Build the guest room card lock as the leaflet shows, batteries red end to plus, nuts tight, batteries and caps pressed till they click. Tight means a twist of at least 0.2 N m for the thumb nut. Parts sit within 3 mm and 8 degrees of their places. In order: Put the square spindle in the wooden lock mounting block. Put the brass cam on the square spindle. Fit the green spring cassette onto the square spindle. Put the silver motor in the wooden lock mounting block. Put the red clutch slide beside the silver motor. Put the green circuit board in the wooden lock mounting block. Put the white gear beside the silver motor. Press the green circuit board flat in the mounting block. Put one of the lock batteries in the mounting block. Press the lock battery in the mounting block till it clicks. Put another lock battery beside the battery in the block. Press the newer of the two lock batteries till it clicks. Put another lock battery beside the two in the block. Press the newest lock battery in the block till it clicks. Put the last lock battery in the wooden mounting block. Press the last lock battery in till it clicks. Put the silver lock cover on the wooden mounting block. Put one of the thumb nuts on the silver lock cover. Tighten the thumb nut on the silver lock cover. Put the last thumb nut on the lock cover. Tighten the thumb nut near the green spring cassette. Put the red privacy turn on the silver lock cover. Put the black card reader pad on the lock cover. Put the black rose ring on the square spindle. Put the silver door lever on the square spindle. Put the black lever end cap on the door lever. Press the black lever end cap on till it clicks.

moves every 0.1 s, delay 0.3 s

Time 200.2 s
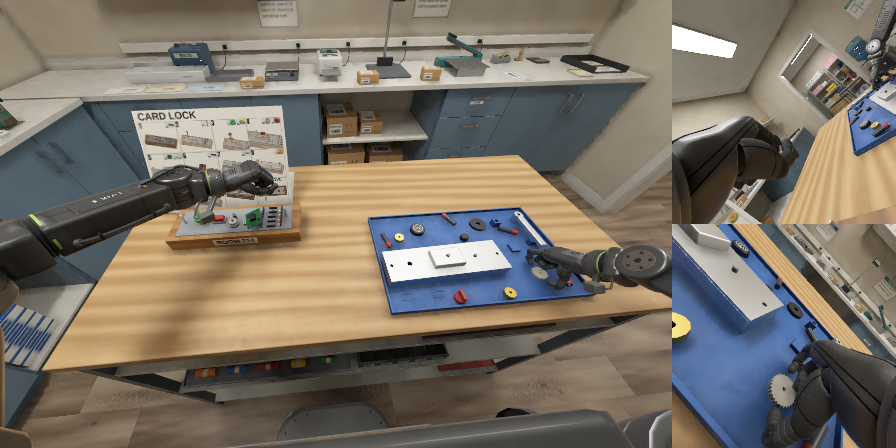C549 R631637325500600500474500597030t513510591i513569591m505537562r492534556l482533550e628557239 L462596362559573534433568470000t529446585i517465554m504466554r492468549l481468546e388563278 E495548

Ri501495500
Rt500502500i500495500
Ri500499500
Rt499499500i500498499r500500499
Rt500502499i501496498m500500497r500500497l501500498
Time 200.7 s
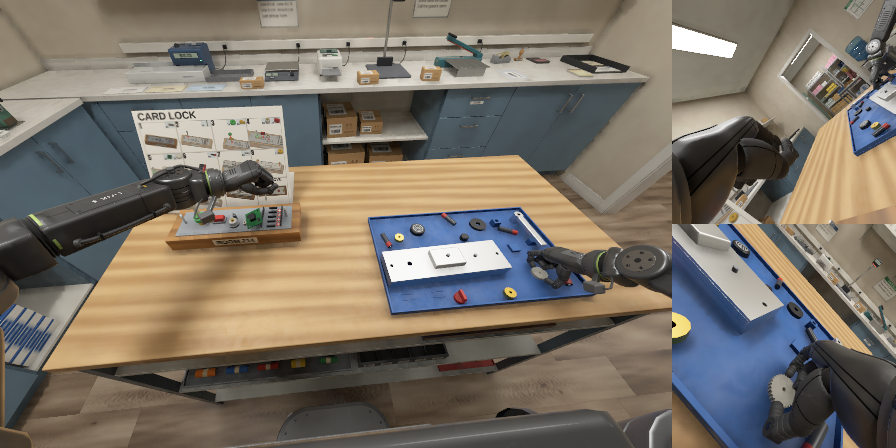C549 R631637325500600500474500597020t514516590i514561592m505537562r492534556l482533550e628557239 L462596362559573534433568470000t529446585i517465554m504466554r492468549l481468546e388563278 E495548

hold
Rt501504499i501495499
Rm500500497r500500498l500500498
Rr500500498
Rm500500497r500500498l500500498
Rt499503499m500500497r500500498l500500498
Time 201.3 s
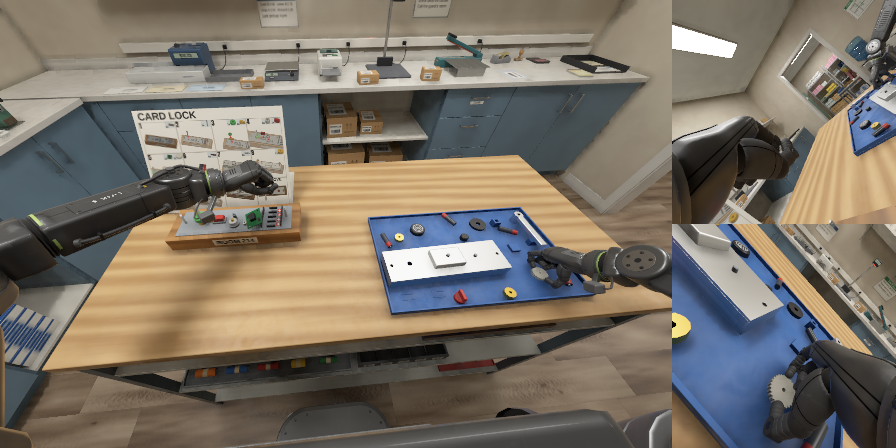C549 R631636325500600500474500597019t514517590i514560591m505537560r492534553l483533548e628557239 L462596362559573534433568470000t529446585i517465554m504466554r492468549l481468546e388563278 E495548

R499500499
R499499499
R499496499m500501499r500501498l500501499
R500492499
R500489499
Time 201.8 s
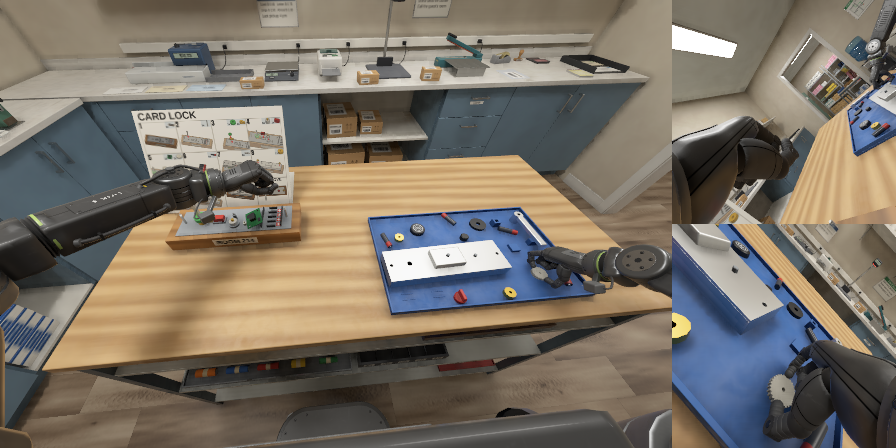C549 R631636325500600500474500597019t514517590i514560592m505537556r492534550l482533545e629557239 L462596362559573534433568470000t529446585i517465554m504466554r492468549l481468546e388563278 E495548

R500488500
R499491500
hold
R499497499
hold
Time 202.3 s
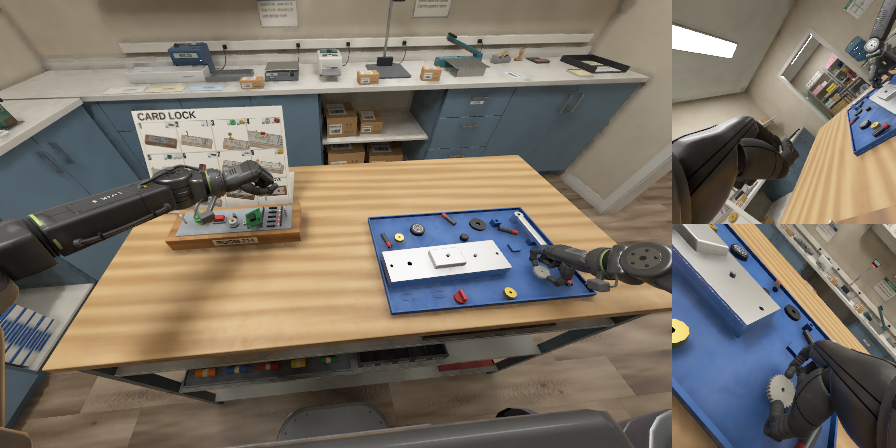C549 R631634325500600500474500597019t514517591i514560592m505538554r492535548l482534544e628556238 L462596362559573534433568470000t529446585i517465554m504466554r492468549l481468546e388563278 E495548

hold
hold
R497490500
R494480501
R491472503
R489470503
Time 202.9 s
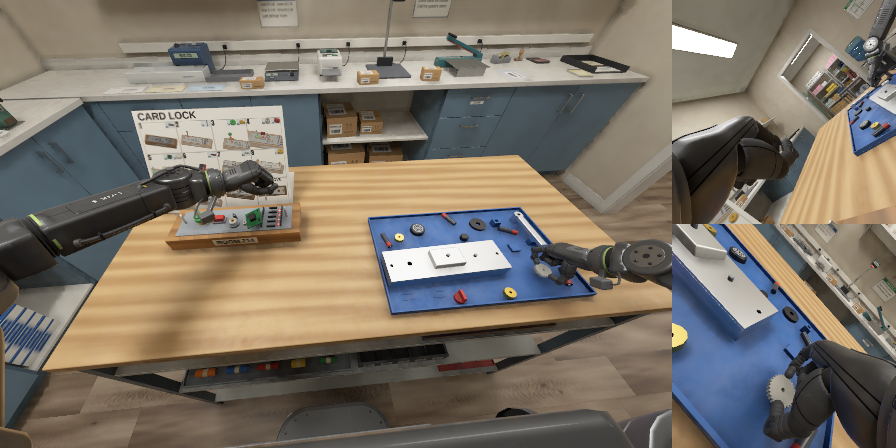C549 R631633325500600500474500597019t514517591i514560592m505538554r492535548l482534544e629556237 L462596362559573534433568470000t529446585i517465554m504466554r492468549l481468546e388563278 E495548

R490470504
R489472504
R480479508500497500500
R468486512500494500500
R458492516500492500500
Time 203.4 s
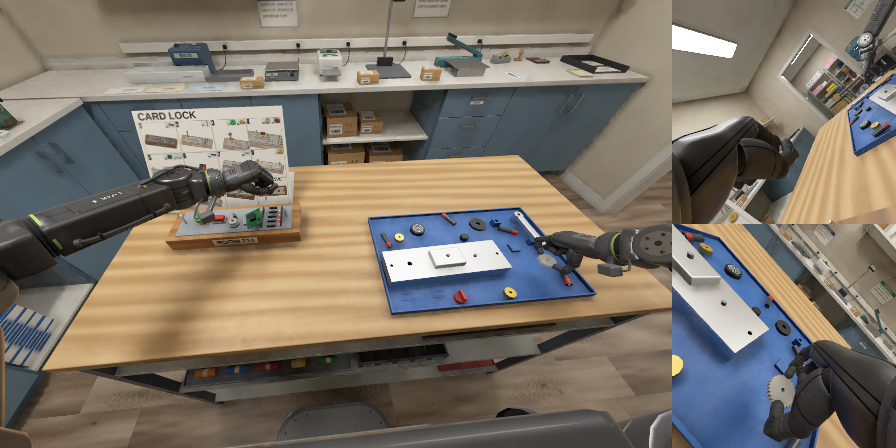C549 R627622327500600500474500597019t514517591i514560592m505538554r492535548l482534544e629555235 L462596362559573534433568470000t529446585i517465554m504466554r492468549l481468546e388563278 E495548

R453495518500491500500
R450496517500491500500
R450497517500491500500
R451497517500491500500
R452497518500492500500
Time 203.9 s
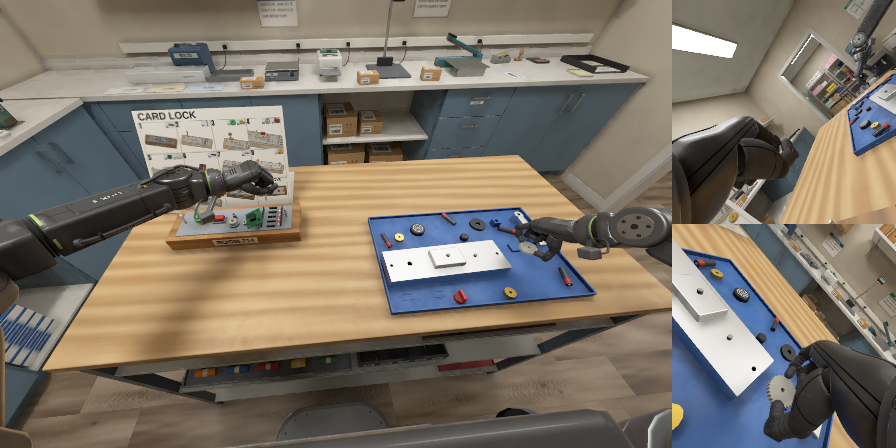C549 R614618333500600500466500594019t514517591i514560592m505538554r492535548l482534544e629555239 L462596362559573534433568470000t529446585i517465554m504466554r492468549l481468546e388563278 E495548

R452496519501492500500
R452495518501491500500
R451495518501491501500e492502535
R451494519500491501500e491500538
R450493519500491500500e488499539
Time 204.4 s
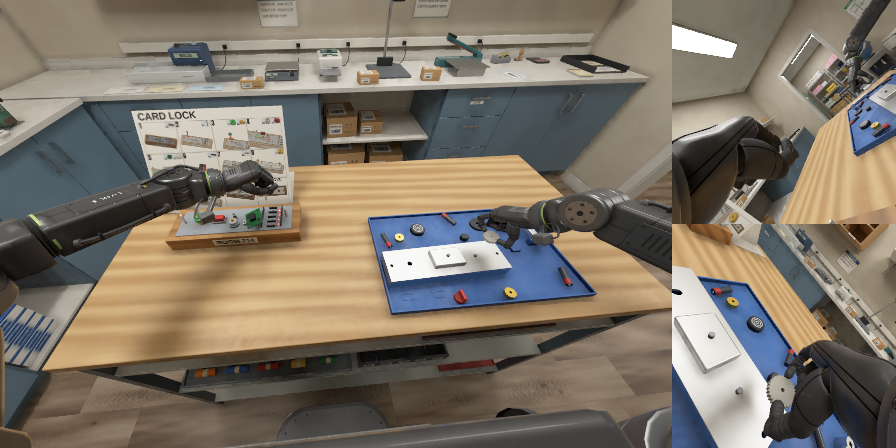C549 R594616340500600500455501589019t514517591i514560592m505538554r492535548l482534544e628556250 L462596362559573534433568470000t529446585i517465554m504466554r492468549l481468546e388563277 E495548

R450493518500491500500t501503499e487499539
R450493517501491500500
R451494517501492500500
R451495517500492500500
R451495518500491500500
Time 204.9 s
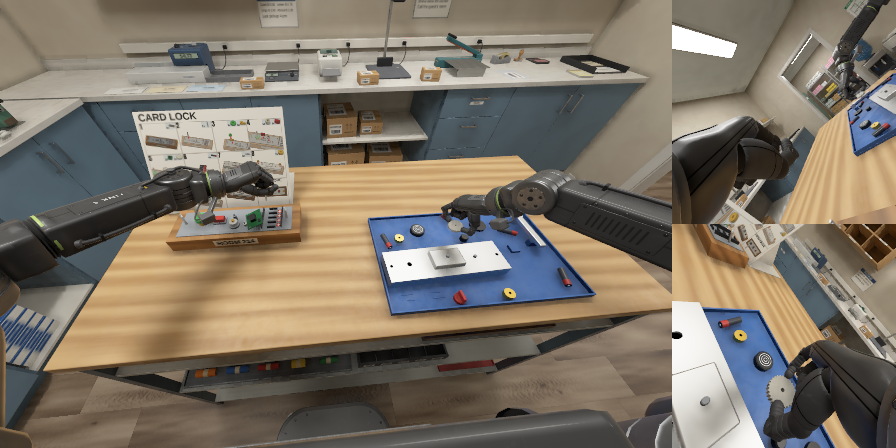C549 R575615348500600499444501583019t514517591i514560592m505538554r492535548l482534544e624557264 L462596362559573534433568470000t529446585i517465554m504466554r492468549l481468546e388563277 E495548

R452495518500491500500
R452494518501491501500
R453495518501492501500e472499537
R452496518501492501500
R452497518501491500500
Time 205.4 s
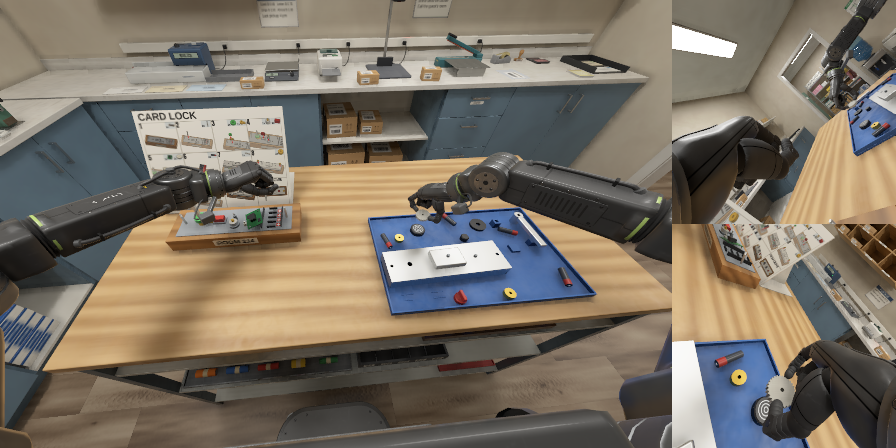C549 R557613355501600499435501576019t515517591i514560592m505538554r492535548l482534544e616557279 L462596362559573534433568470000t529446585i517465554m504466554r492468549l481468546e388563277 E495548

R451498517500491500500
R451497516500491500500
R452497515501492500500
R457496514501493500500
R463496512501493500500e467500522
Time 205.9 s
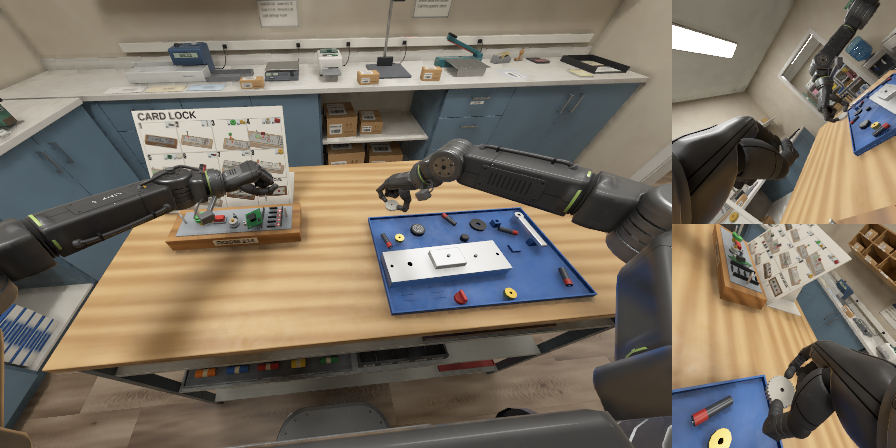C549 R536612364500600499426501567019t515517591i514560592m505538554r492535548l482534544e605557293 L462596362559573534433568470000t529446585i517465554m504466554r492468549l481468546e388563277 E495548

R471496510
R478496507501496501500
R486498505
R491499504501498500500
hold
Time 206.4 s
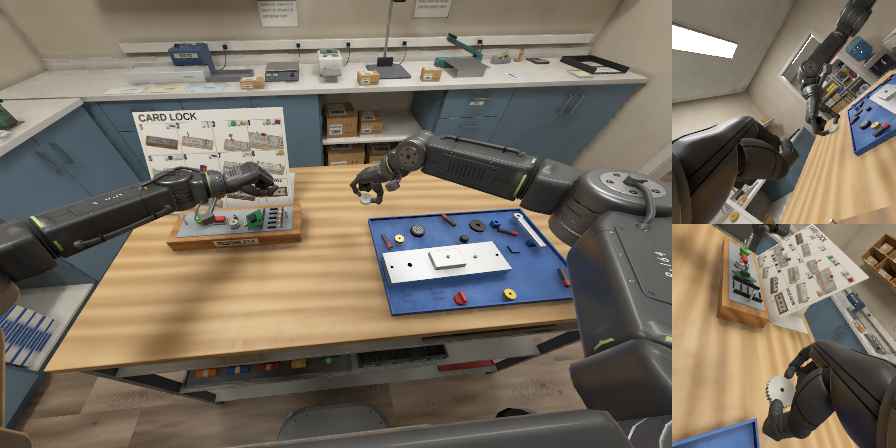C549 R520612369500600499420501559019t515517591i514560592m505538554r492535548l482534544e592559303 L462597362559573534433568470000t529446585i517465554m504466554r492468549l481468546e388564277 E495548

hold
hold
hold
hold
hold
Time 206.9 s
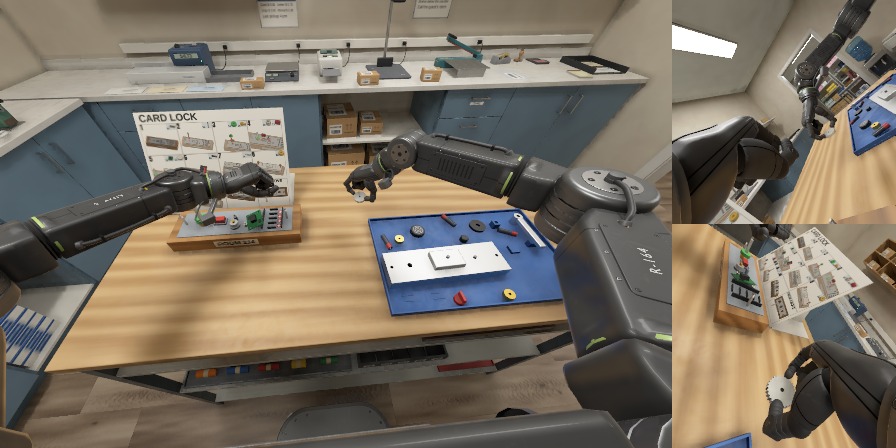C549 R517612371500600500418500558019t515517591i514560592m505538554r492535548l482534544e588559305 L462597362559573534433568470000t529446585i517465554m504466554r492468549l481468546e388564277 E495548

R501499499
R502499498
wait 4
B500502500
B500509500
B500519500
R497499499 B501530500
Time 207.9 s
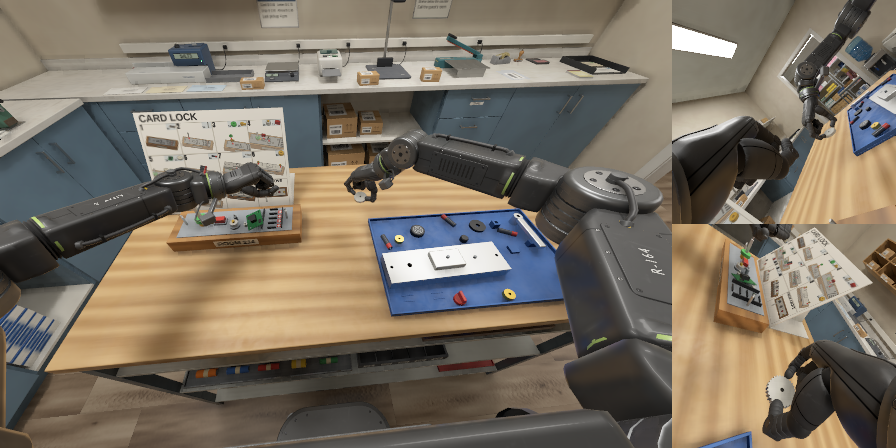C549 R517612371500600500418500558019t515517591i514560592m505538554r492535548l482534544e588559305 L462597362559573534433568470000t529446585i517465554m504466554r492468549l481468546e388564277 E495548

B501539500
B501548500
B501555499
B502560499
Rt498503499 B502564500
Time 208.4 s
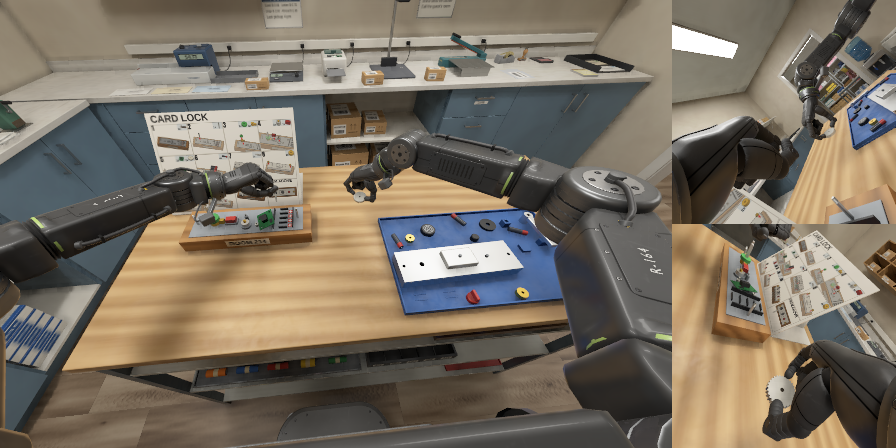C549 R516612371500600500418500558019t515517591i514560592m505538554r492535548l482534544e586559305 L461597362559573534433568470000t529446585i517465554m504466554r492468549l481468546e387564277 E495548

B501567500
B501568500
B502567499
B502564500
B501560500
